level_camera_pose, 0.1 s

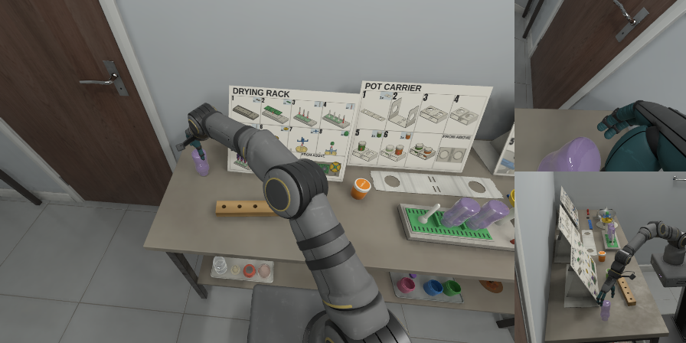R -199 555 561, 1 100 1, -55 0 84, 69, tips 12 -2 105, 17 80 105, 3 80 105. Base. Head 5 50. Camera 679, 0 77 64, 100 0 0
R450639390501600501445500584069t500500500i500500500m500500500 B500500500 E500500

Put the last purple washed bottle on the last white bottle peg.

R450642390500600500446500584069
